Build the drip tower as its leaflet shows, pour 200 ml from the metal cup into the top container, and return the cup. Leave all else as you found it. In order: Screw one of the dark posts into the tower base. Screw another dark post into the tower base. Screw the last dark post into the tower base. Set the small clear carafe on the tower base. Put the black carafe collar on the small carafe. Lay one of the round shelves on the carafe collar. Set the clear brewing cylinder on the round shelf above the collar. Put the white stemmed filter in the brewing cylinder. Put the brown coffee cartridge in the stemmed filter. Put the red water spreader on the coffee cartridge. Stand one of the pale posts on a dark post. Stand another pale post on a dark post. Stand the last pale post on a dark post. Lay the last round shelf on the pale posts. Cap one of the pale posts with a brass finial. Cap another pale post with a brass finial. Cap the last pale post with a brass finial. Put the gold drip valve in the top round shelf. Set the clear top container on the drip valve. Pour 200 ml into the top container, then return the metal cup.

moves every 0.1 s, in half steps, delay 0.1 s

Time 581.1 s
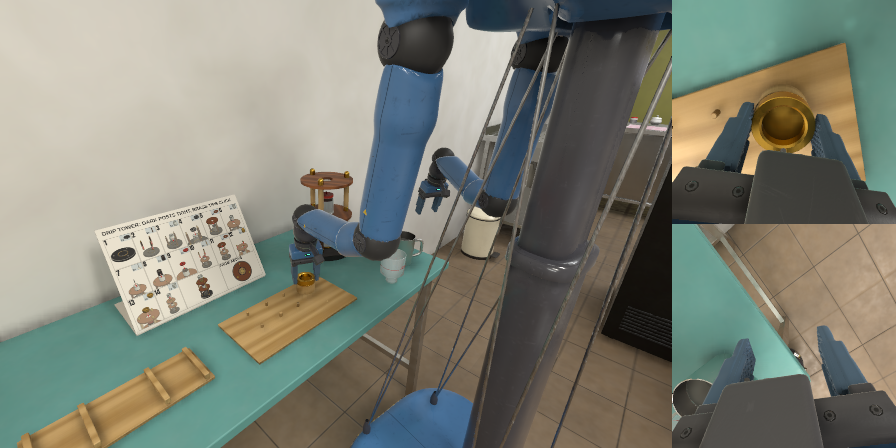C524 R591627563491597524593500536065e613581471 L477654482496599513595500532059e523580409

L500432504
L500416511502500501500
L497408529504502502500
L494408547
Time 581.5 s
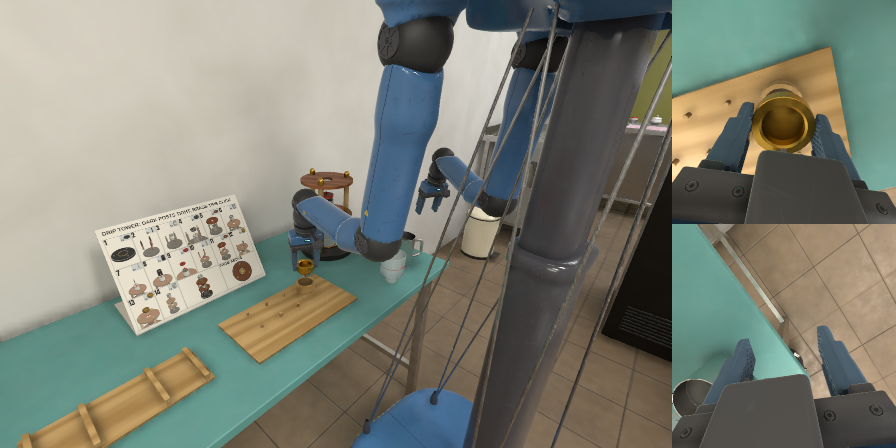C524 R591627563491597524593500536065e613581471 L477638484495599514595500532059e523580409

L492412562503500499500
L492418570504500500500
L491422574
L489422573502502501500
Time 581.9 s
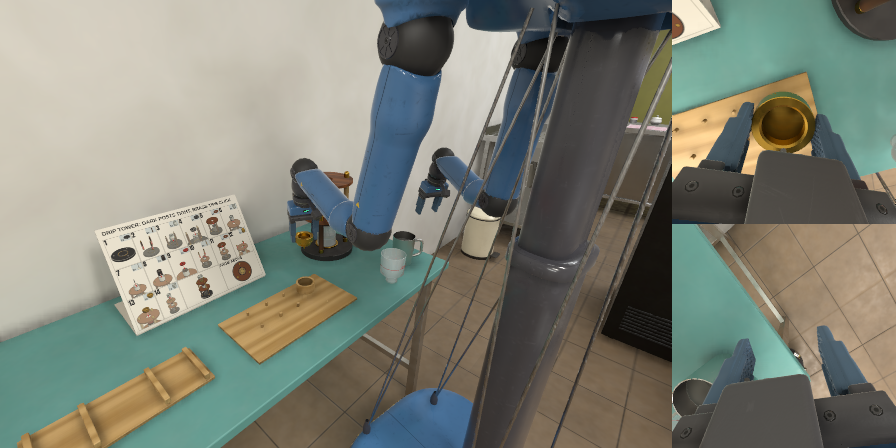C524 R591627563491597524593500536065e613581471 L475619498495598517595500531059e516576422

L487422573
L485422572502502501500
L484418569
L486416566
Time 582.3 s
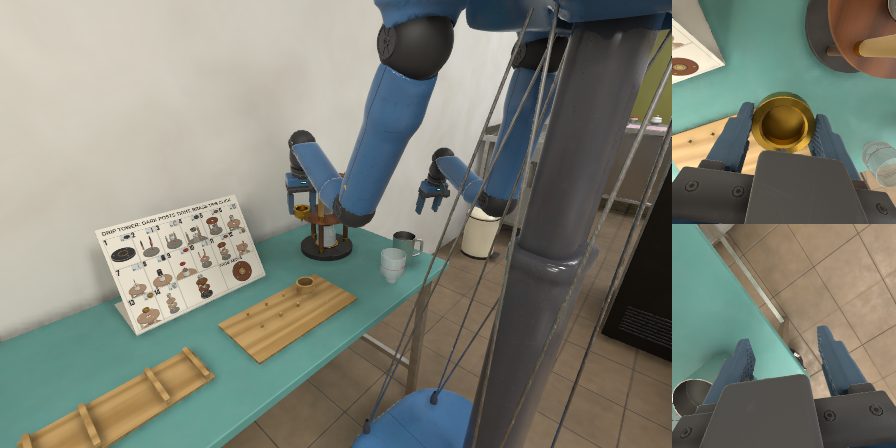C524 R591627563491597524593500536065e613581471 L472602514495598517596500530059e509568438

L490416565
L497416566
L513422568500502500500
L531430571
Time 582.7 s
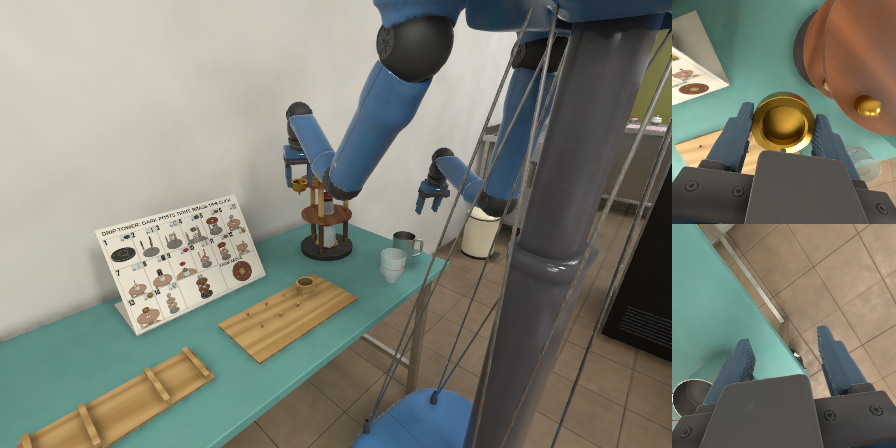C524 R591627563491597524593500536065e613581471 L470584529495598517596500530059e505556454

L547444576500502500500
L557460576498502499500
L565478572
L565494568498500499500
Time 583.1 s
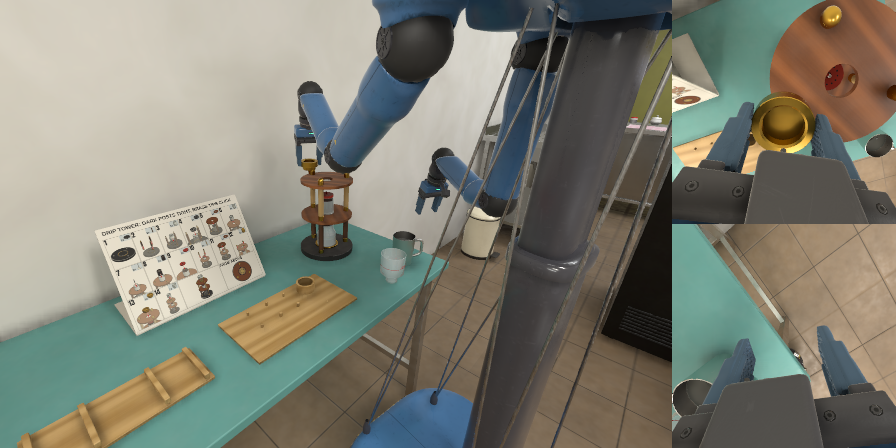C524 R591627563491597524593500536065e613581471 L481574546496599516596500528059e508544467

L553514554498502499500
L540528538498502499500
L524534521
L510530508500500500500
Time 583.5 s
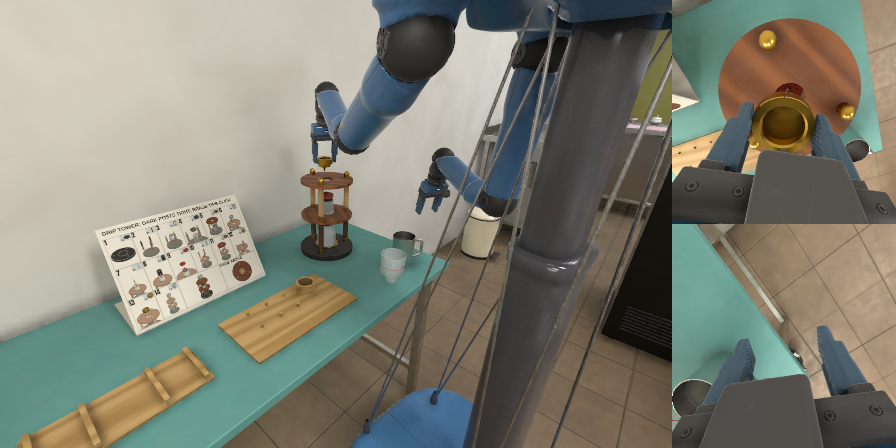C524 R591627563491597524593500536065e613581471 L492578557496599514596500527059e513537473

L500518500
hold
hold
hold
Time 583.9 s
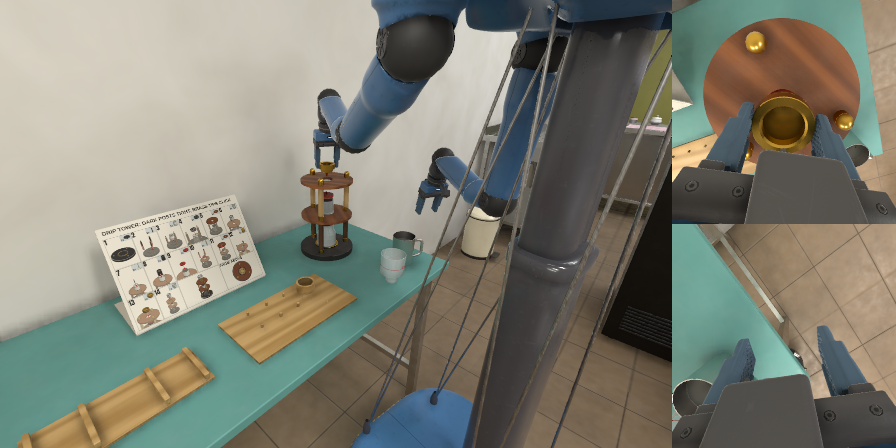C524 R591627563491597524593500536065e613581471 L492581557496599514596500527059e513538472

L501514498
L501528498
L501530498
L501526498
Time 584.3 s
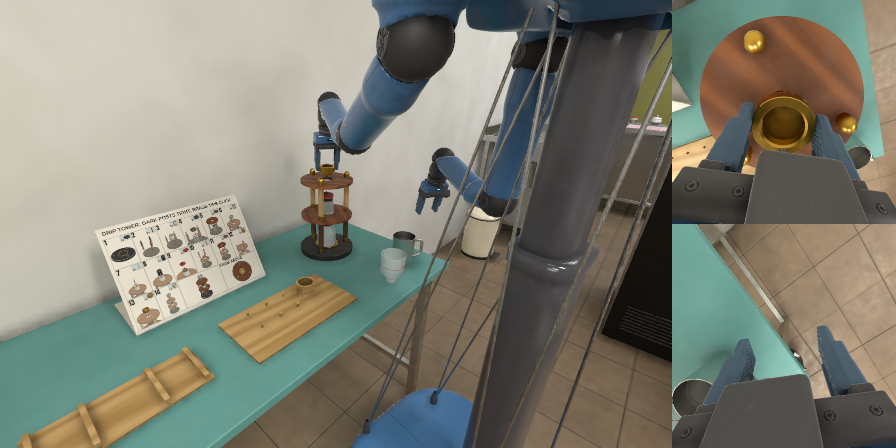C524 R591627563491597524593500536065e613581471 L492585557496599514596500527059e513539472

L501518498
L500512500
L500508500
L501506498
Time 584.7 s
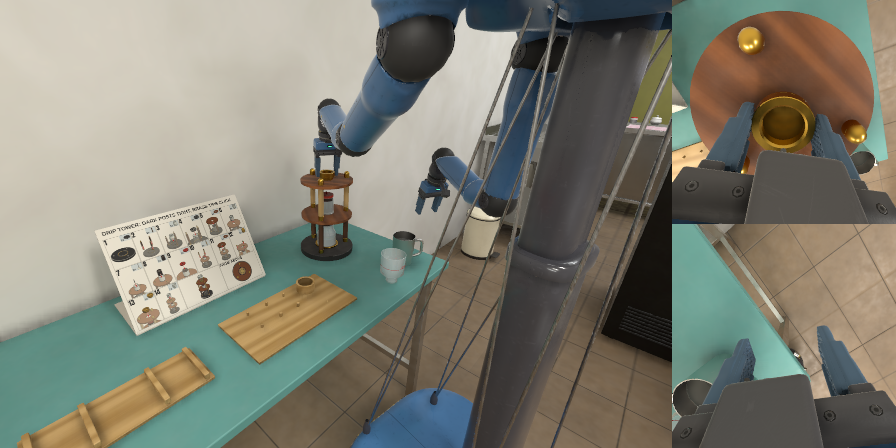C524 R591627563491597524593500536065e613581471 L492590557496599514596500527059e513539471

hold
L500500500
hold
hold
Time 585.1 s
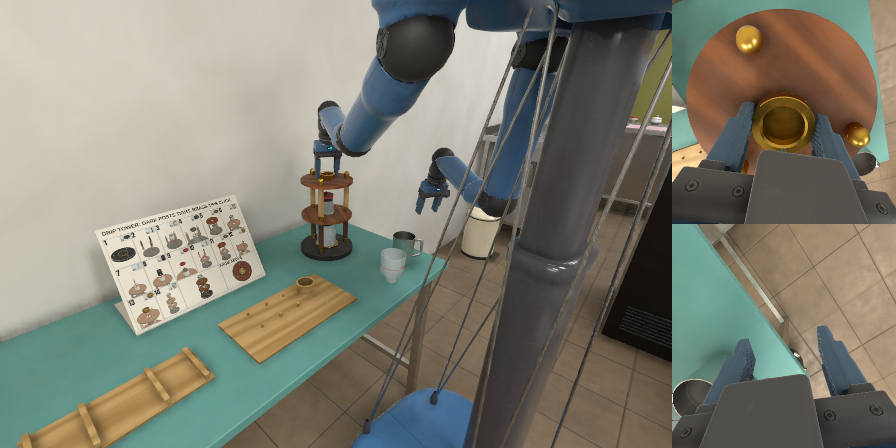C524 R591627563491597524593500536065e613581471 L492591557496599514596500527059e513539471

L500502500
L500506500500500500518
hold
L501502498
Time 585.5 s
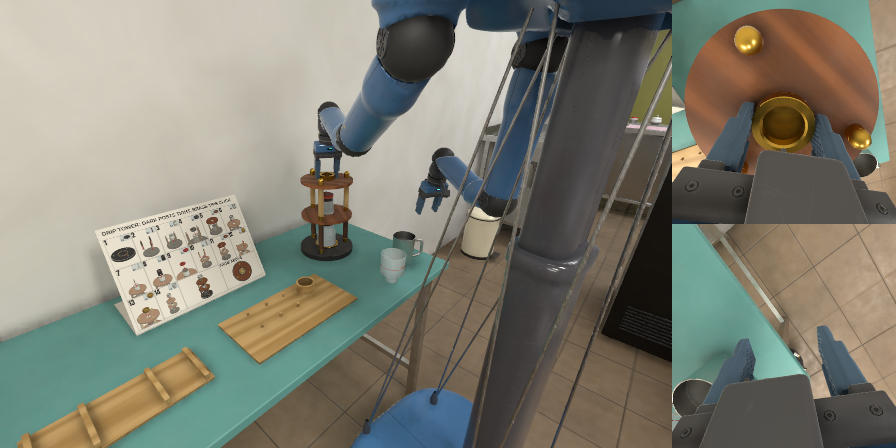C524 R591627563491597524593500536065e613581471 L492591557496599514596500527059e513539471

hold
hold
hold
L501496498
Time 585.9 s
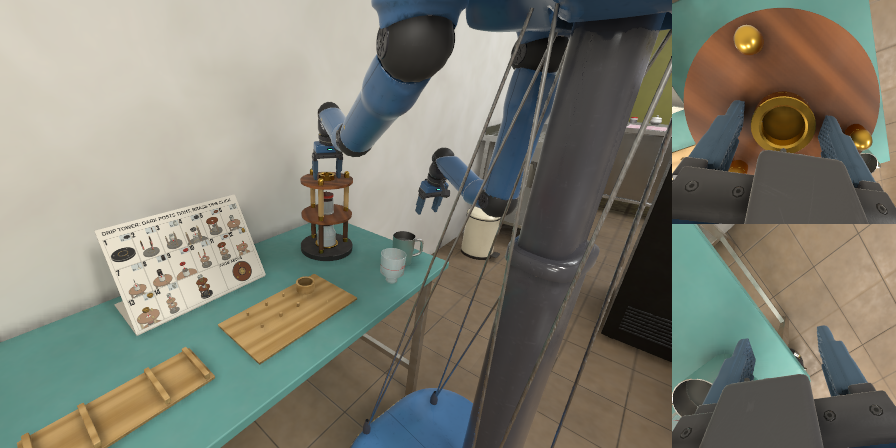C524 R591627563491597524593500536065e613581471 L493592557496599514596500527077e513540471

L502478496
L503458493
L511450485502504501500
L521454474506510500517
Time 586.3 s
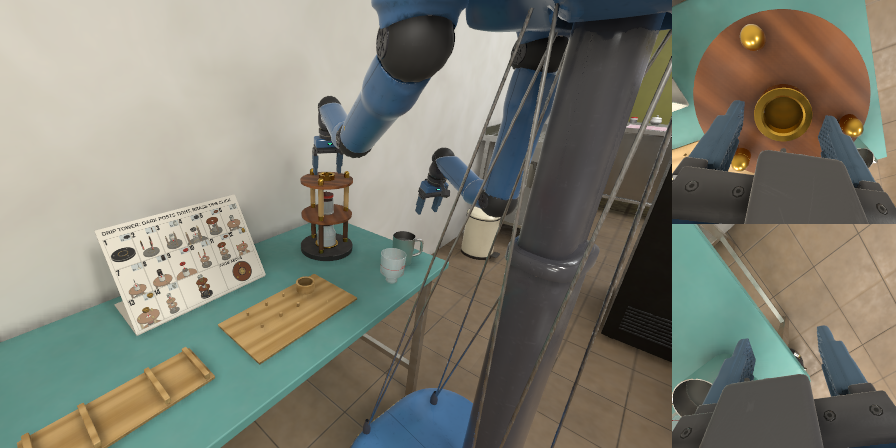C524 R591627563491597524593500536065e613581471 L494584555496599514596500526077e514541470

L540468456510514502500
L558484438512514503500
L571504428512516503500
L574518425513516501500
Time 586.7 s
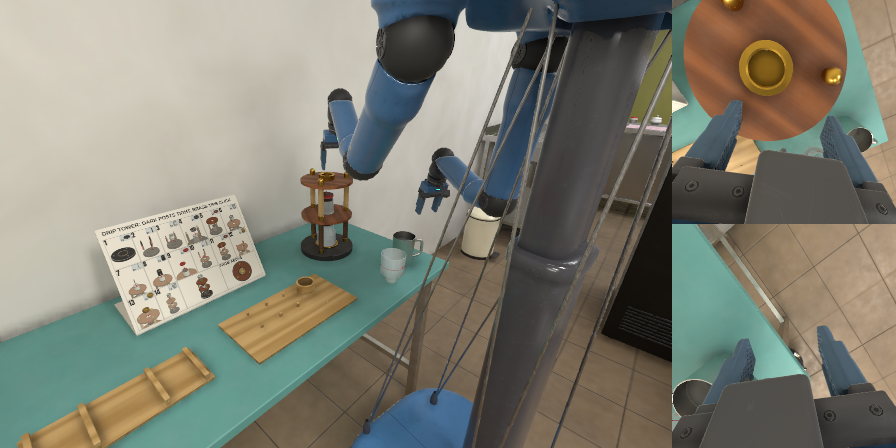C524 R591627563491597524593500536065e613581471 L505580543496597524599500516094e520557458

L572530426511516500500
L567540428511516500500
L560554429511516500500
L554564433511516500500
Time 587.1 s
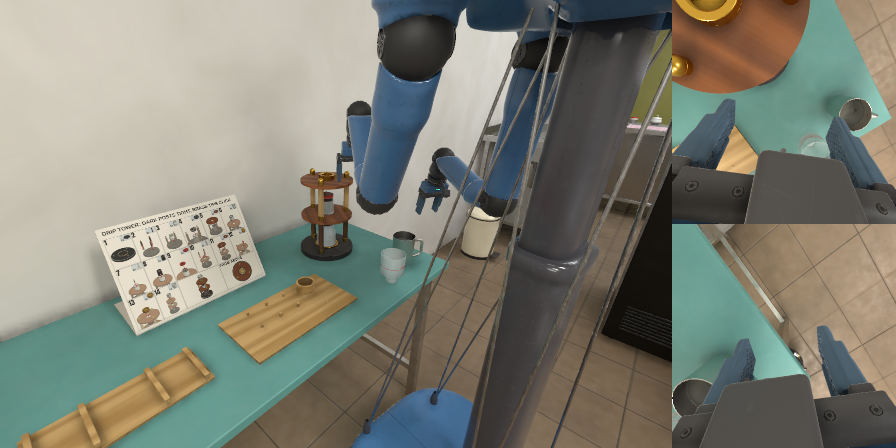C524 R591627563491597524593500536065e613581471 L520589527499594533600500504094e527571438

L546572437512516498500
L540578439512516498500
L540580441513514499500
L540578441513514499500
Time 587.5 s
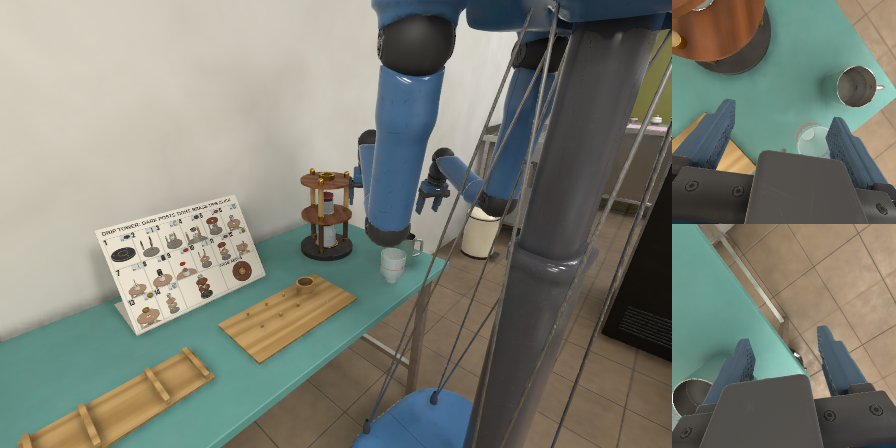C524 R591627563491597524593500536065e613581471 L530605514503591542600500492094e530579414

L540576439512516498500
L544574440512516498500
L546570441512514496500
L545566443512514496500
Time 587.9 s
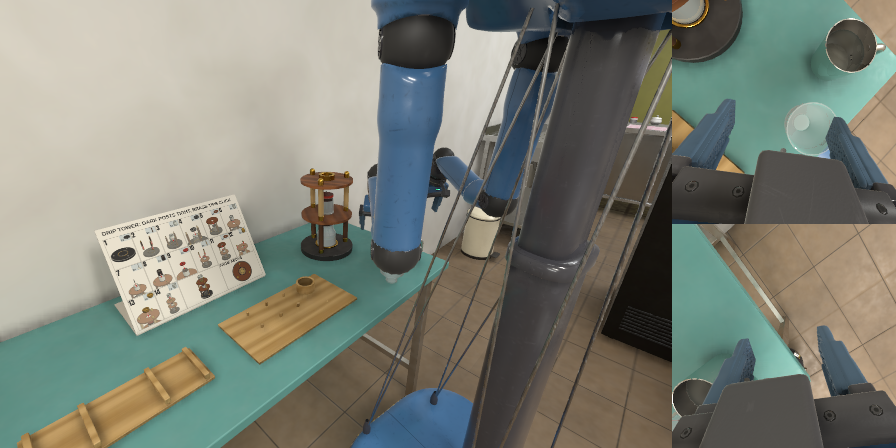C524 R591627563491597524593500536065e613581471 L539622501510587549598500481094e530581393

L540558451510514498500
L532548464510512498500
L524538478508510497500
L516528487505508498500
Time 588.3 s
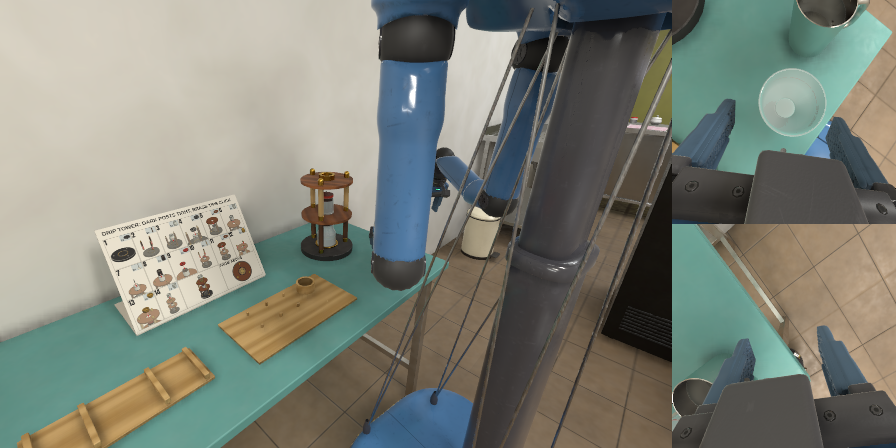C524 R591627563491597524593500536065e613581471 L547633493516583554596500472094e529580382

L509516495
hold
hold
hold
L503510508
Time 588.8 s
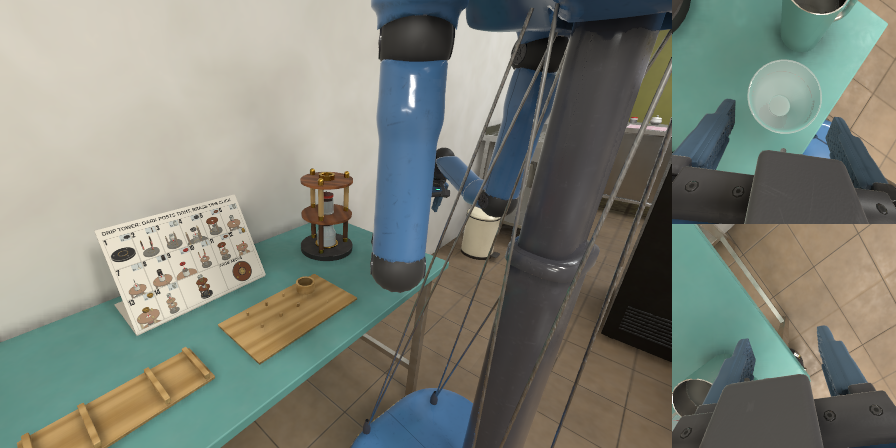C524 R591627563491597524593500536065e613581471 L548635492517582554595500470094e529580381

L506524518
L509536525
L509540530
L507536525
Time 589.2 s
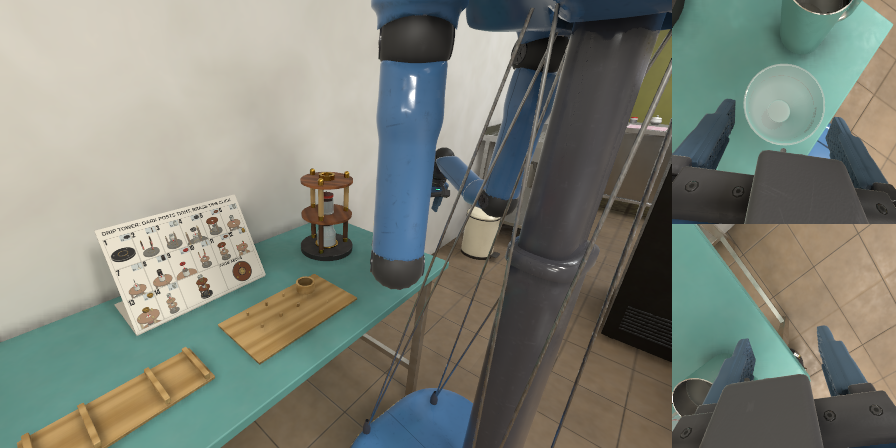C524 R591627563491597524593500536065e613581471 L549641496517582554595500470094e529580387

L507530520
L507524516
L504516510
L502508505
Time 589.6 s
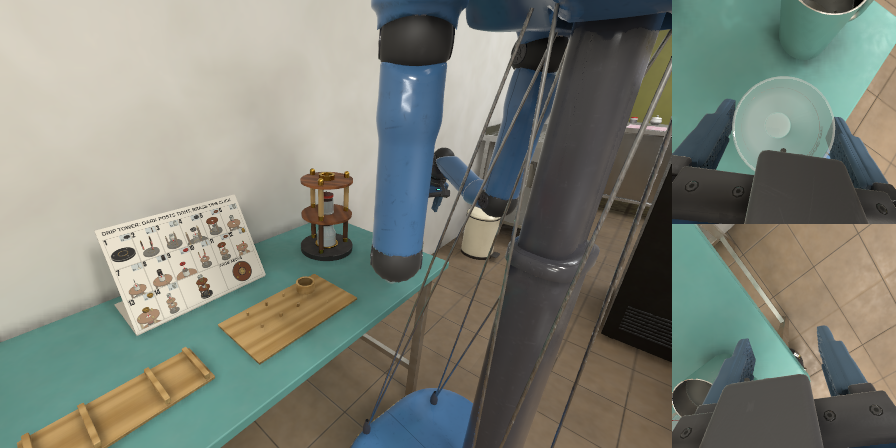C524 R591627563491597524593500536065e613581471 L551648501517582554595500470094e530581392

hold
hold
L498498499500500500460
L498498499500500500460
L500500500500500500460
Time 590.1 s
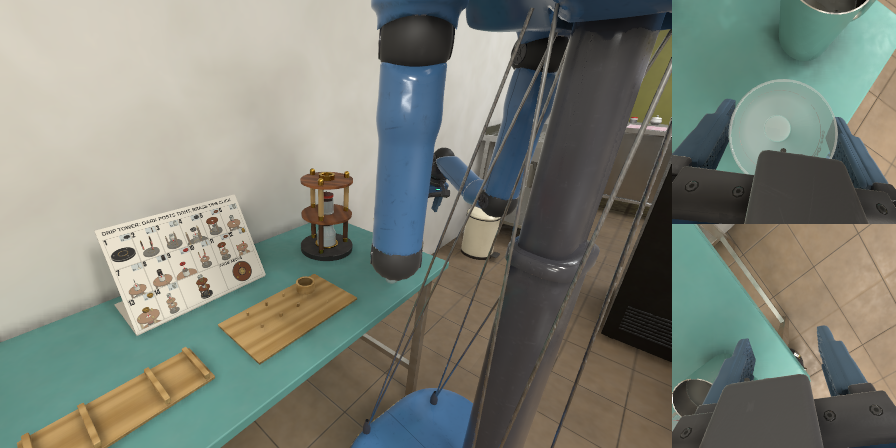C524 R591627563491597524593500536065e613581471 L551648501517582554595500470094e530581392

hold
L500500500500500500460
L500500500500500500490
R498500499500498500485 L500494500500500500490
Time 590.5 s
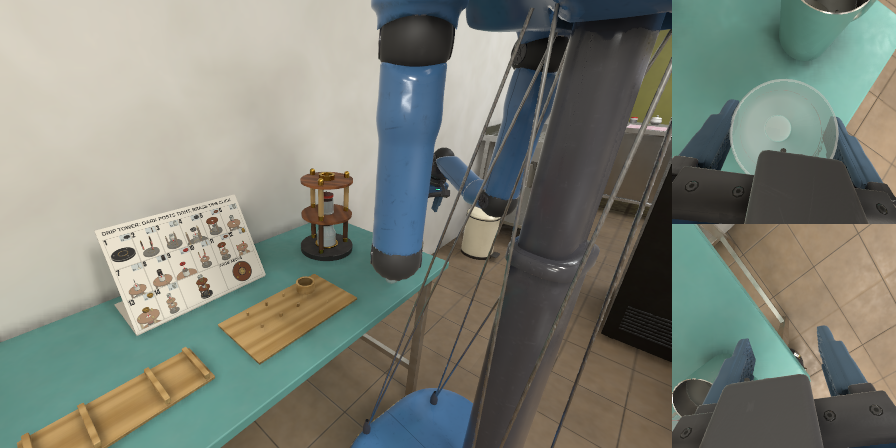C524 R591627563491597524593500536065e613581471 L551648501517582554595500470087e530581392

R496500494500490500500 L500474500500498500490
R493500486500480500500 L500450500500496500500
R491500481502474501500 L498424499500492500500
R490502476501470503500 L497406503498488499500
